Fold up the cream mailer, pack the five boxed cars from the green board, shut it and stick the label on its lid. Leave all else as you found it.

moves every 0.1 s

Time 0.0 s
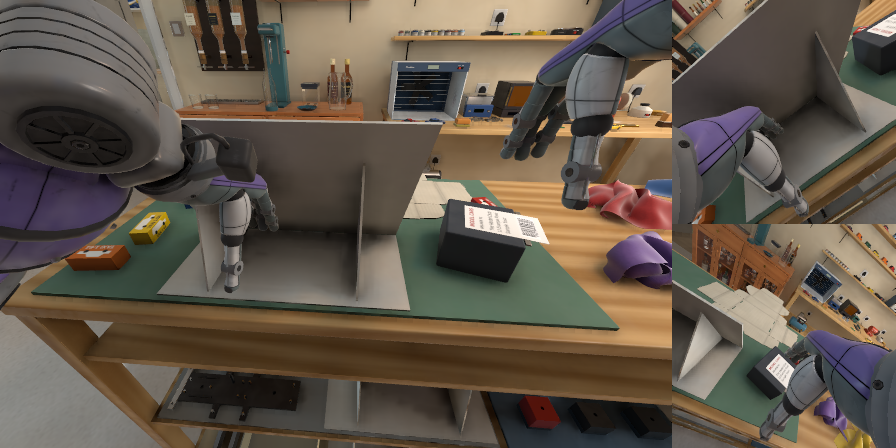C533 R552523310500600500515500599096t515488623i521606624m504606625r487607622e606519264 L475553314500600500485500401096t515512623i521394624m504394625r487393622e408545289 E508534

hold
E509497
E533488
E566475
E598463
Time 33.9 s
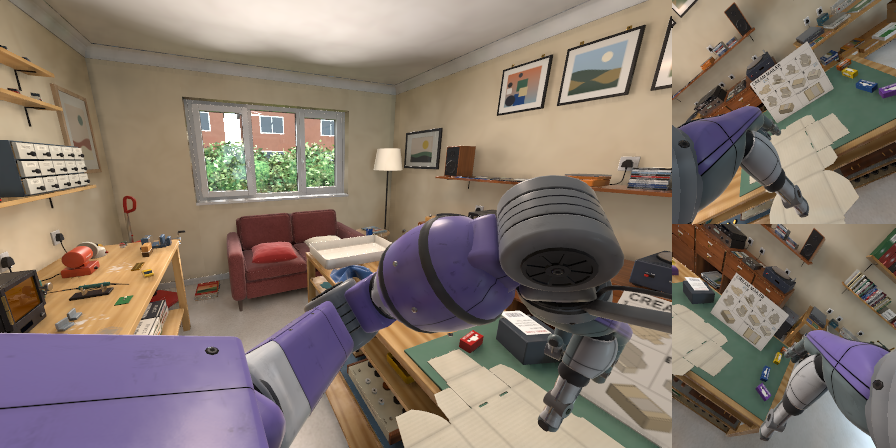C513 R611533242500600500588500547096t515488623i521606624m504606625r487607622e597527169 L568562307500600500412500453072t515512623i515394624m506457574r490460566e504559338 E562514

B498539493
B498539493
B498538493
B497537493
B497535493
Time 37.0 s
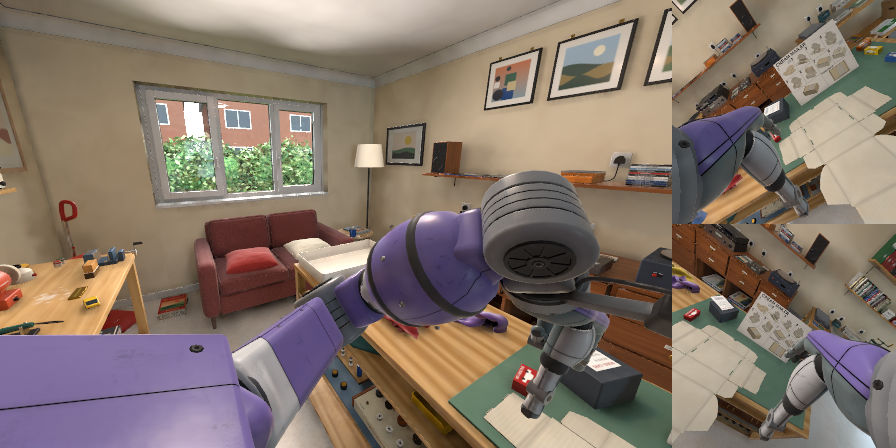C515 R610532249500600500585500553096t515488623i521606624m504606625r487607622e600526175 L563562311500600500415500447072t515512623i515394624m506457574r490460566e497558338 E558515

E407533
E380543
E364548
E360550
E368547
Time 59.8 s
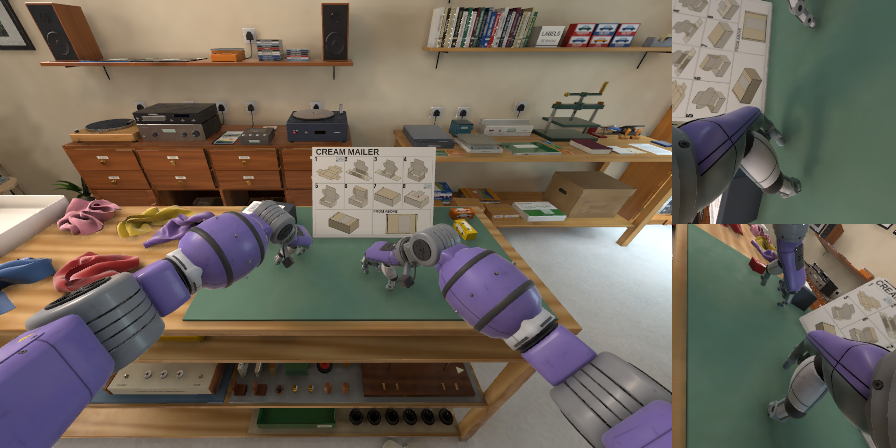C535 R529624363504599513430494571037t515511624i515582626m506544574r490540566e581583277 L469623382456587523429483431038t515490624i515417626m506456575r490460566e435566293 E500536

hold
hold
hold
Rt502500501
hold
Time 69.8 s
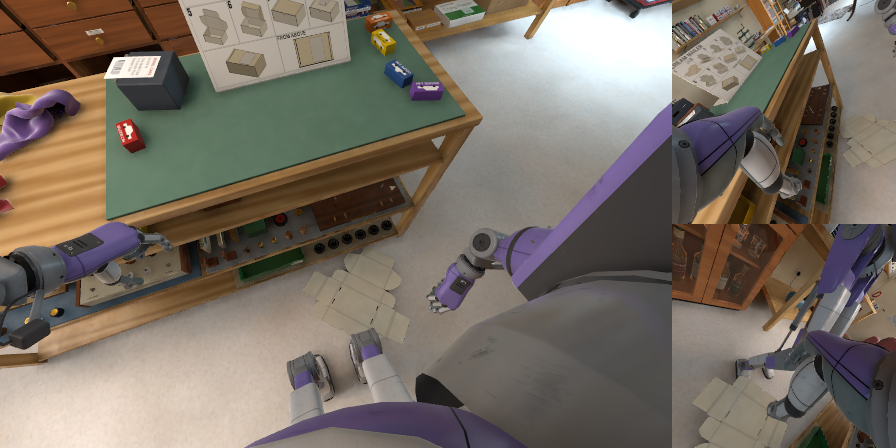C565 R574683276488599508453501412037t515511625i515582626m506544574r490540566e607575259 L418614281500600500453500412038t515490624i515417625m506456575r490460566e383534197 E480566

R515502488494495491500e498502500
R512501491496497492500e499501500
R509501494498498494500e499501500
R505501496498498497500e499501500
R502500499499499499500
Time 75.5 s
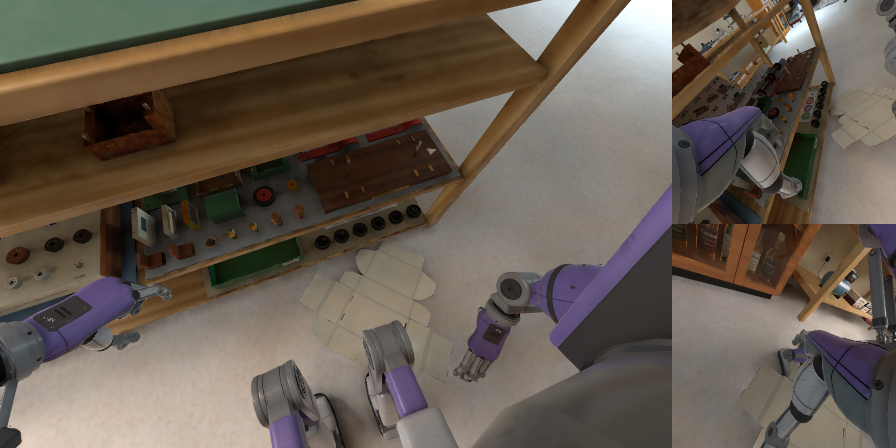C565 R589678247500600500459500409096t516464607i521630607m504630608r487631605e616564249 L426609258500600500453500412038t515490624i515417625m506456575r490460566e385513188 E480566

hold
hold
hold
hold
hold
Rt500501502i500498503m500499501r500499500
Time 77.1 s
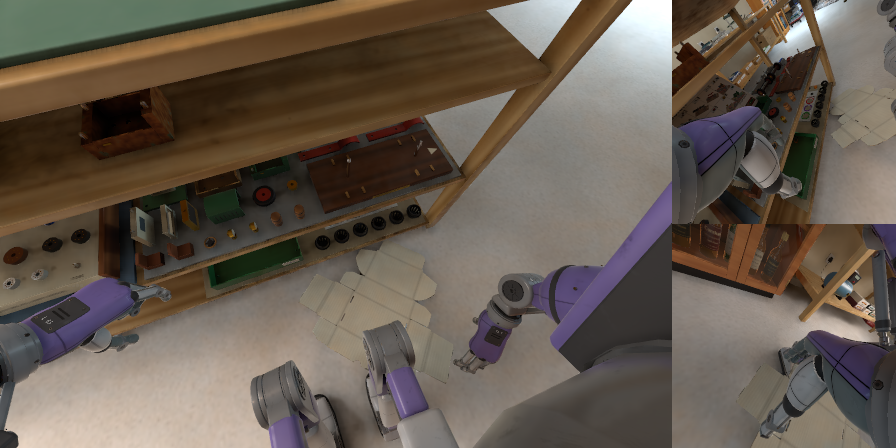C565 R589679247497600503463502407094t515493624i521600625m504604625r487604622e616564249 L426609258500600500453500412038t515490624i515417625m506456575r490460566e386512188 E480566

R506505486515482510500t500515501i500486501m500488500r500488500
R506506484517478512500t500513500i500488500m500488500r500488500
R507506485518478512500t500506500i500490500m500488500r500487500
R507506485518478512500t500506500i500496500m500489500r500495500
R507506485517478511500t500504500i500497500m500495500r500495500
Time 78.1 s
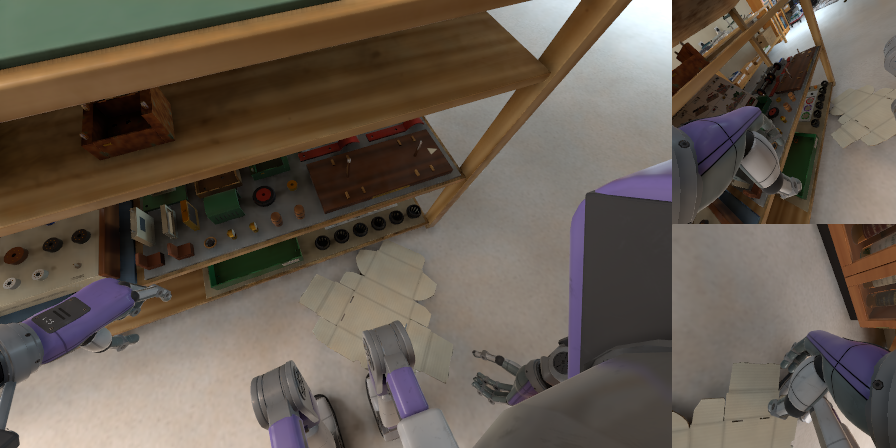C565 R594685233439571536523558422054t515513624i521582625m504583625r488584621e616561226 L426609258500600500453500412038t515490624i515417625m506456575r490460566e385512188 E480566

R508508487518478511500i500502500e475518463
R507508487518477511500e472523473
R506508488518477512500e470528488
R503505491513483508500
R500502496506493503500
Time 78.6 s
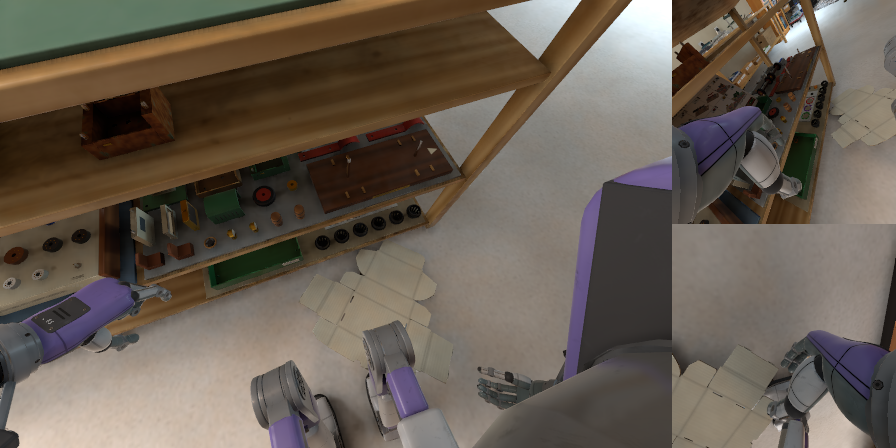C565 R596687227417549527532582452057t515511624i521583625m504583625r488584621e603573215 L426609258500600500453500412038t515490624i515417625m506456575r490460566e385513188 E480566

hold
hold
E496496
E479477
E452446
E425415
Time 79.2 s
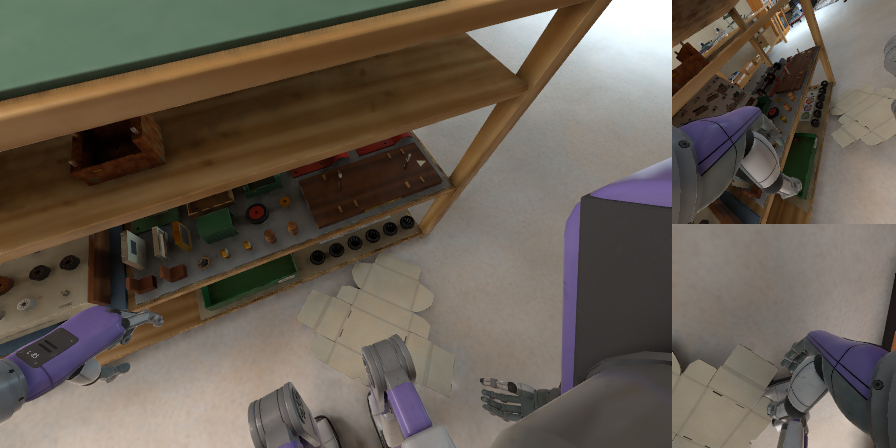C561 R597689233415549521536582455057t515511624i521583625m504583625r488584621e604575221 L425610250500600500460500408038t515490624i515417625m506456575r490460566e389514178 E476561

E408396
E410397
E428418
E456450
hold
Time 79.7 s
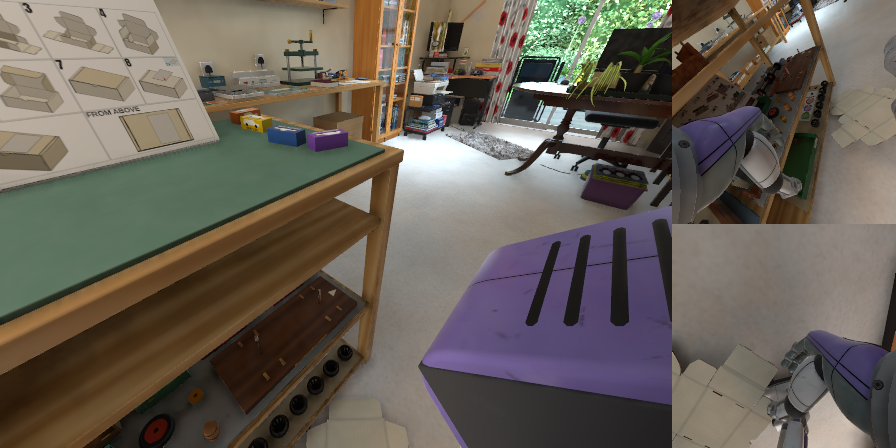C533 R589698265414549484551582474057t515511624i521583625m504583625r488584621e600584258 L425620211500600500501500400038t515490624i515417625m506456575r490460566e423523130 E451534

hold
hold
hold
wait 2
R500501500 L500501500
R501505499e499505502 L500506500e498503502
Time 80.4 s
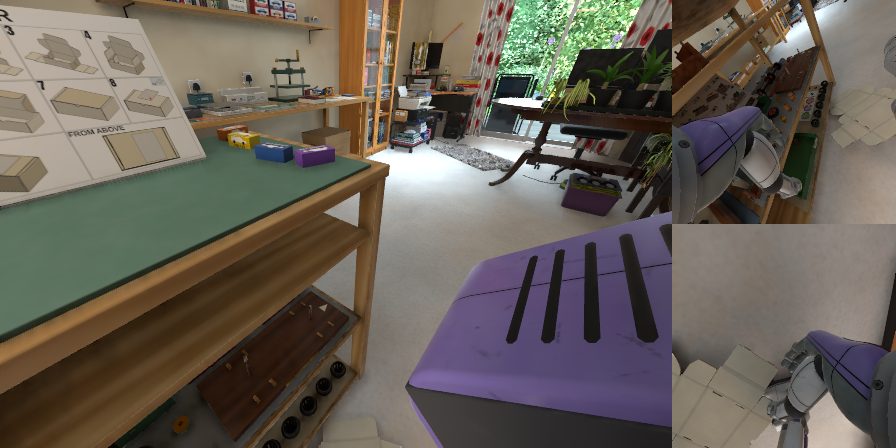C531 R588699267415549482552582475057t515511624i521583625m504583625r488584621e599585261 L425621209500600500504500400038t515490624i515417625m506456575r490460566e425524128 E450532

R501512499e499511504 L500513500e496508504
R501518500e498518504 L500519500e496514505
R500523500499499500500e494524505 L500524500e496520504
R500526500e491528505 L500526501e496523504
R500525500500500500500e493525504 L500524501e496521503
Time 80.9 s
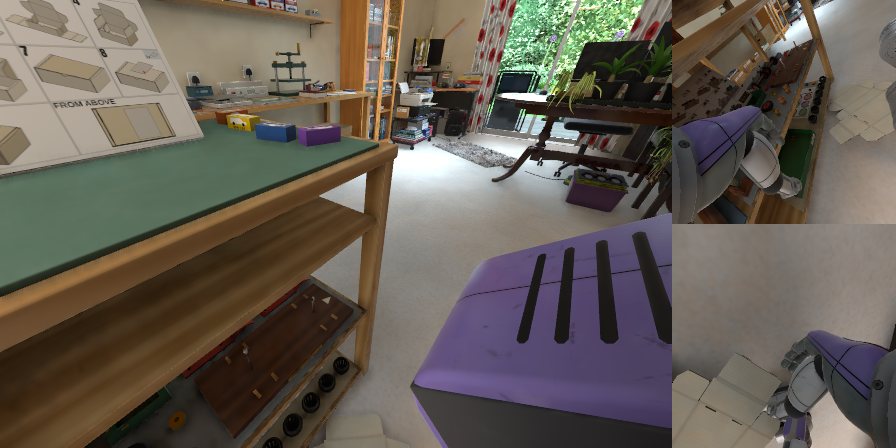C531 R592699265415549481552581475057t515511624i521583625m504583625r488584621e599584260 L428621206500600500504500400038t515490624i515417625m506456575r490460566e426521127 E450532

R499522500e495523503 L500522500e497519503
R499520501e496520502 L499519500e498517502
R499520501e495520503 L499518500e498516502
R500521500e493522504 L500519500e498518502
R500521500e491523504 L500520500e498519501
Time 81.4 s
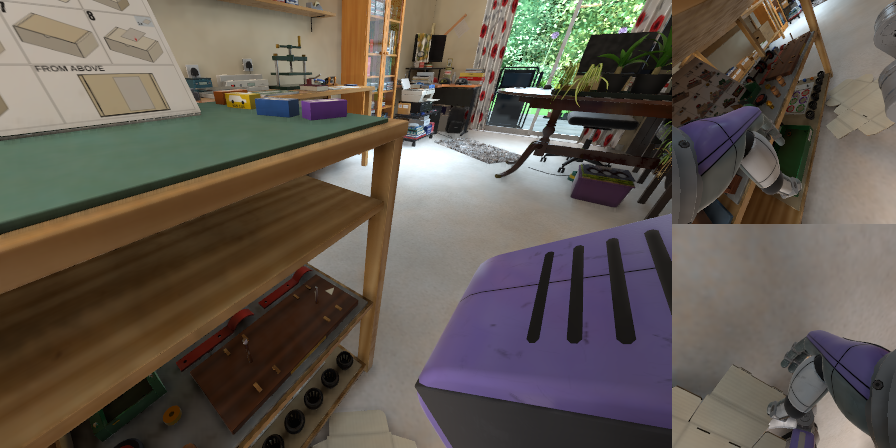C531 R594699262415549481552582475057t515511624i521583625m504583625r488584621e599585260 L431621204500600500504500400038t515490624i515417625m506456575r490460566e427520127 E450532

R499520501501500500500e490523504 L500520500e498519501
R500517501e492519503 L500516500e498515501
R501510500e498511502 L501510500e499508501
R500504500
hold
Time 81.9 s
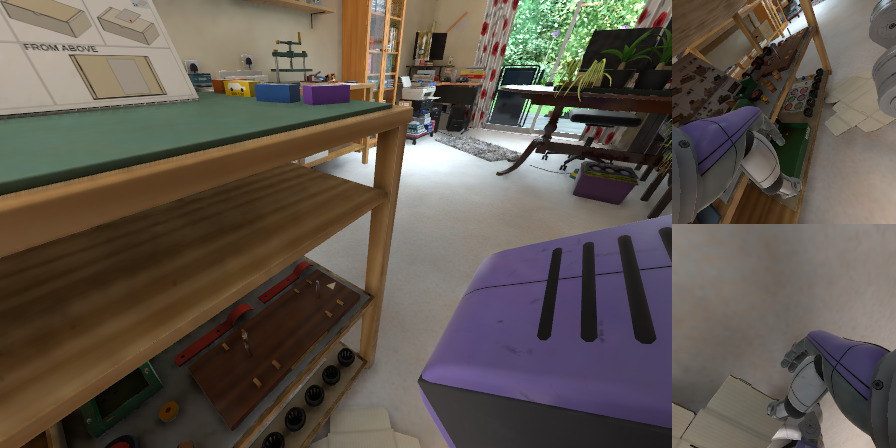C531 R595700262415549482552582475057t515511624i521583625m504583625r488584621e596588261 L432621203500600500504500400038t515490624i515417625m506456575r490460566e427521126 E450532

hold
hold
R492505505501501503500
R485510510502502506500
R480510509502502507500
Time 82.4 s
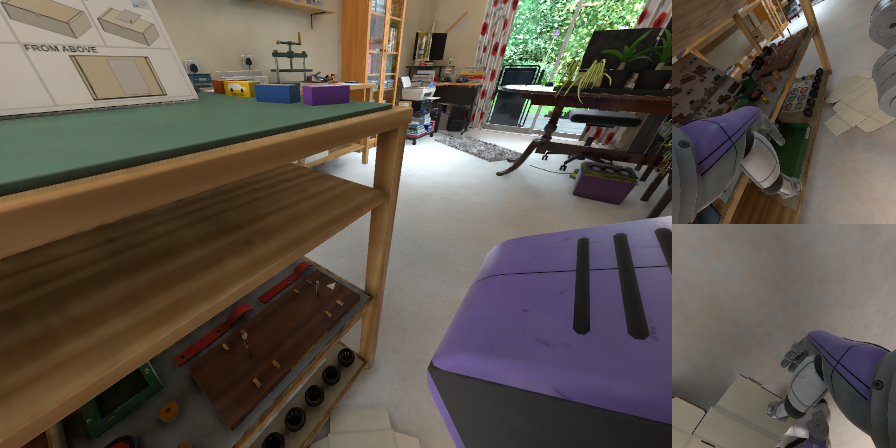C531 R590702265412544484547585476057t515511624i521583625m504583625r488584621e590593263 L432622203500600500504500400038t515490624i515417625m506456575r490460566e427521126 E450532

R477506504501502507500
R476502500500502506500
R479501499500501505500
R483500499500501504500
R485500500500501503500
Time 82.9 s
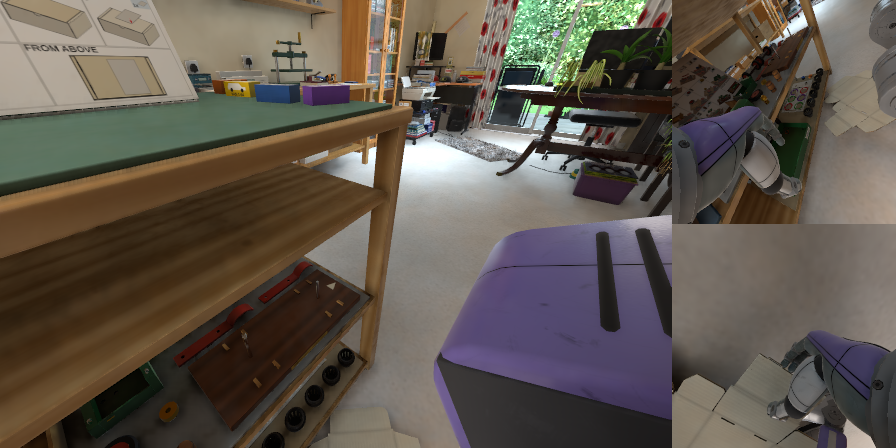C531 R579703265407535487537589475057t515511624i521583625m504583625r488584621e586596263 L432622203500600500504500400038t515490624i515417625m506456575r490460566e427521126 E450532

R491500499500501502500
hold
R499500500
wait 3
Rt500502500i500498500m500498500r500498500
Rt500505500i500495500m500495500r500495500
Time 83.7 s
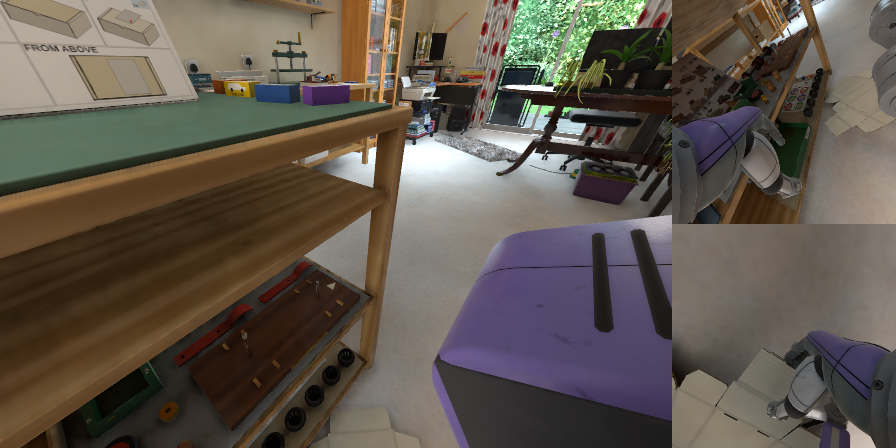C531 R577703265407534488536590475056t515511624i521583625m504583625r488583621e586596262 L432622203500600500504500400038t515490624i515417625m506456575r490460566e427521126 E450532

Rt500505500i500495500m500495500r500495500
Rt500505500i500495500m500495500r500495500
Rt500504500i500495500m500495500r500495500
Rt500504500i500495500m500495500r500495500
Rt500503500i500495500m500495500r500495500
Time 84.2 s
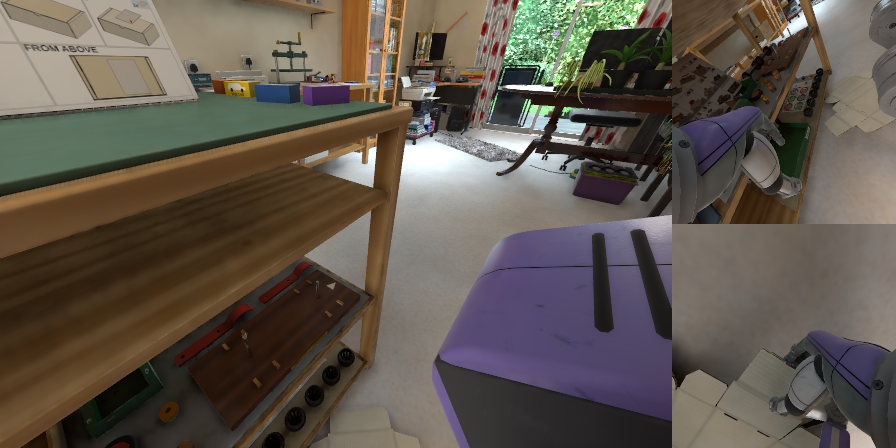C531 R577703265407534488536590475041t515518624i521574625m504574625r488575622e586596262 L432622203500600500504500400038t515490624i515417625m506456575r490460566e427521126 E450532

Rt500504500i500495500m500495500r500495500
Rt500504500i500495500m500495500r500495500
Rt500504500i500495500m500495500r500495500
Rt500504500i500495500m500495500r500495500
Rt500504500i500495500m500495500r500495500
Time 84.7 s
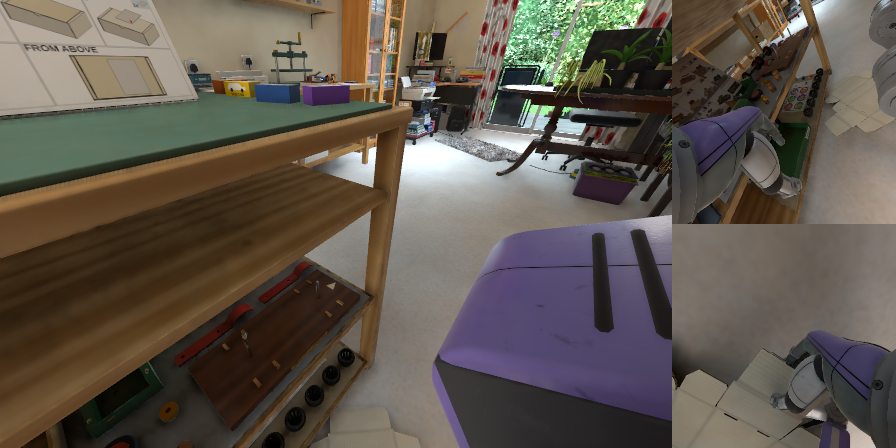C531 R577703265407534488536590475028t515524624i521566625m504566625r488567622e586596262 L432622203500600500504500400038t515490624i515417625m506456575r490460566e427521126 E450532

Rt500504500i500495500m500495500r500495500
Rt500504500i500495500m500495500r500495500
Rt499504500i500495500m500495500r500495500
Rt499505500i500495500m500495500r500495500
Rt500505500i500495500m500494500r500495500
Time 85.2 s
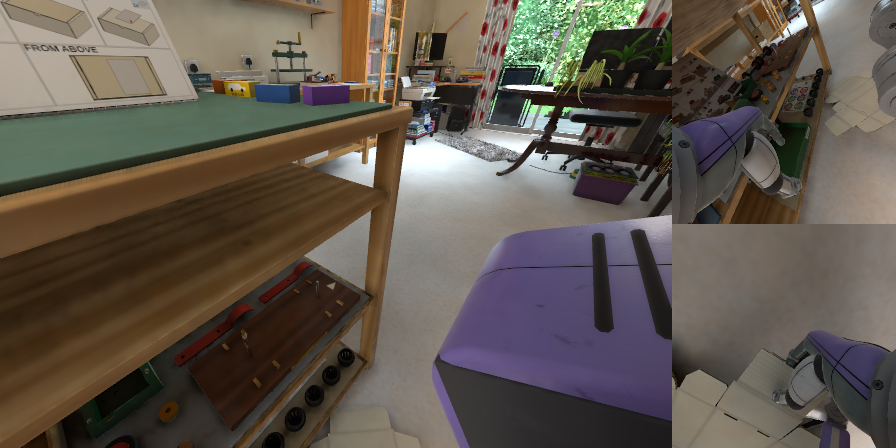C531 R577703265407534488536590475014t515530624i521559626m504558626r488559622e586596262 L432622203500600500504500400038t515490624i515417625m506456575r490460566e427521126 E450532

Rt500505500i500495500m500494500r500495500
Rt500505500i500494500m500494500r500495500
Rt500505500i500495500r500495500
Rt500505500
Rt501512496i500493497m500496498r500494500
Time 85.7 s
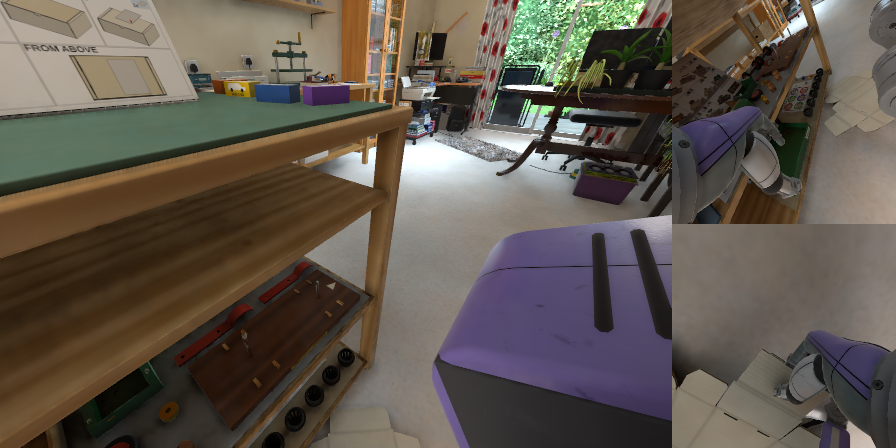C531 R577703265407534488536590475001t515535625i521552626m504552626r487553622e586596262 L432622203500600500504500400038t515490624i515417625m506456575r490460566e427521126 E450532

Rt503528487i499484492m500492495r501495498
Rt506540476i498477487m501487492r501492496
Rt506540476i499477487r502492496
R500500500i500476487m502487493r501493497
hold
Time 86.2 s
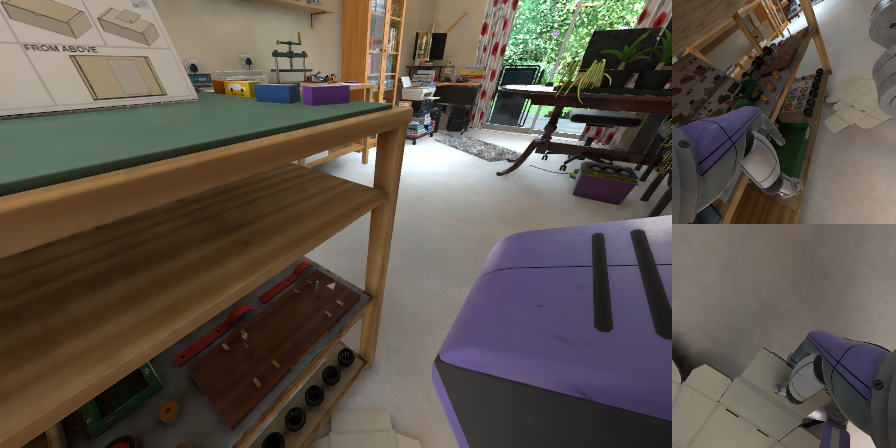C531 R577703265407534488536590475000t515539623i521550625m503550625r488550622e586596262 L432622203500600500504500400038t515490624i515417625m506456575r490460566e427521126 E450532

R501498502
R504490508
R508482513
R510478514
R508480513
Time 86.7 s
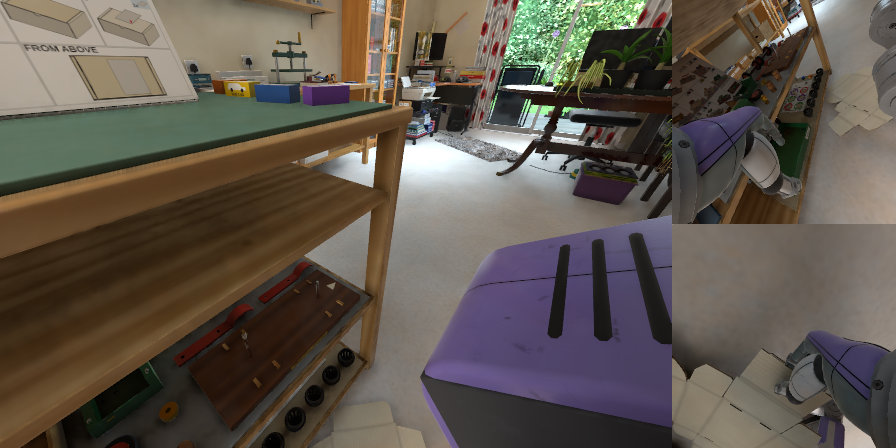C531 R580697270407534487536590476000t516539623i521550625m504550625r487550622e596588261 L432622203500600500504500400038t515490624i515417625m506456575r490460566e427521126 E450532

R505488507
R502496502
hold
hold
R508492503503502496500
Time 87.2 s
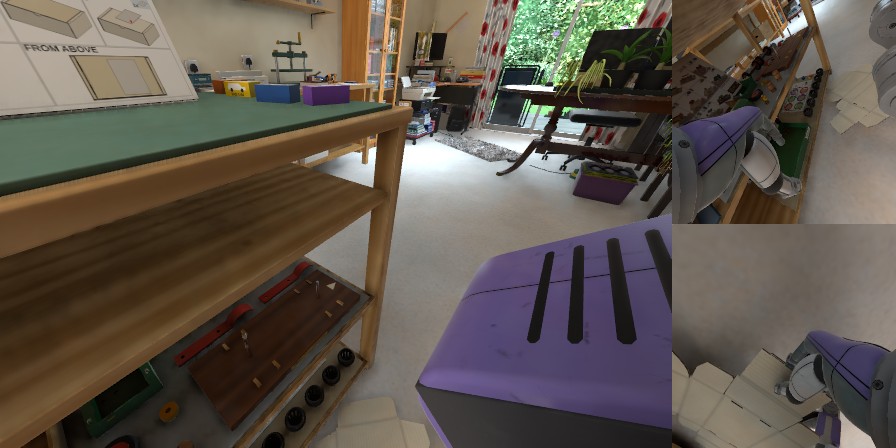C531 R581694271407534488536590475000t516539623i521550625m504550625r487550622e599585262 L432622203500600500504500400038t515490624i515417625m506456575r490460566e427521126 E450532

R517483506507503492500t504539477r502493497
R520479507509504491500
R520479507510504491500
R520479508509504490500
R520479509508505490500
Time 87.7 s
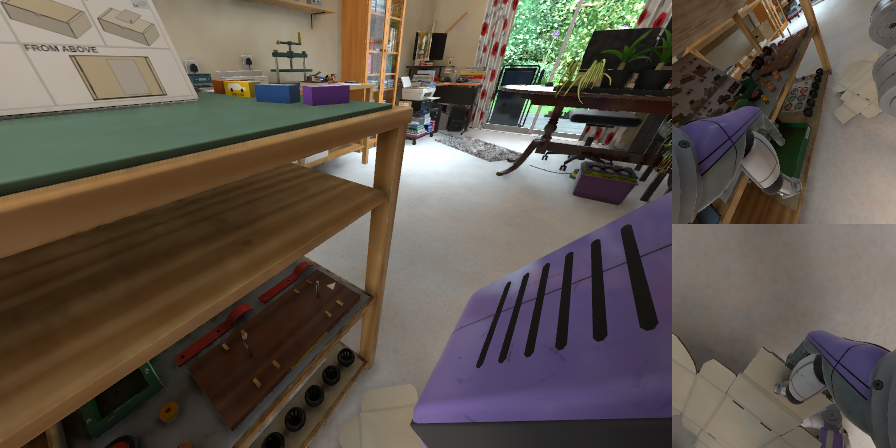C531 R592684276414551500550585487000t516539624i521551625m504549625r488547621e612567256 L432622203500600500504500400038t515490624i515417625m506456575r490460566e427521126 E450532

R518478511507506489500
R516478514506506489500i497474486m501489494r500497498
R512478517503507488500
R509477520500509488500
R506477523498510488500
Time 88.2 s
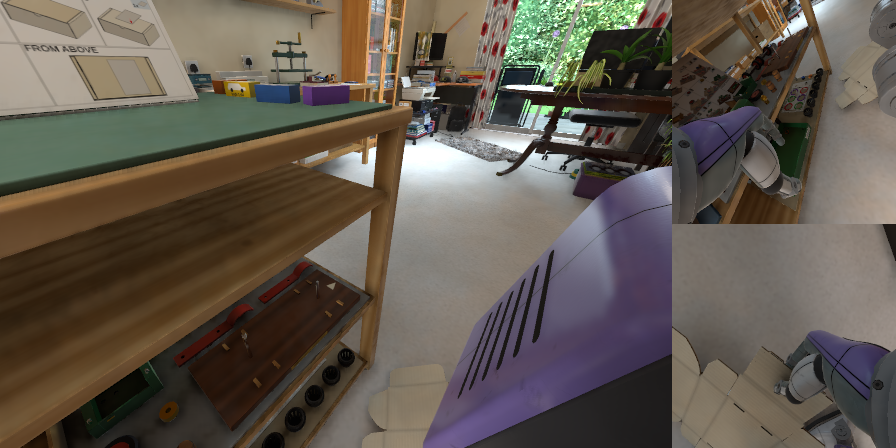C531 R600672285429568514567573485000t517539624i521551626m506549625r488547620e617548269 L432622203500600500504500400038t515490624i515417625m506456575r490460566e427521126 E450532

R505480521497509488500
R503488513498506492500
R502496504
hold
hold
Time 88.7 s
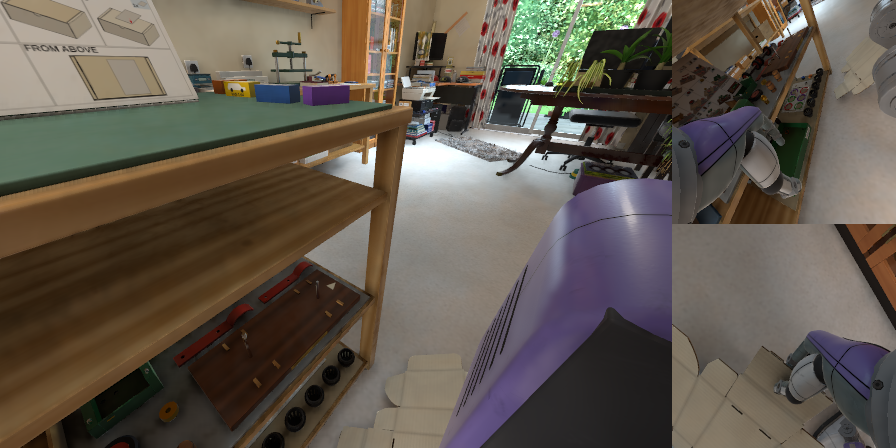C531 R602667291438577518573564477000t517539624i521551626m506549625r488546620e613540289 L432622203500600500504500400038t515490624i515417625m506456575r490460566e427521126 E450532

hold
R500498500 L500499500
R500496500e501496500 L500496500e500496500
R500493500e500492502 L500492500
R500489500e500490501 L500489499e502489499
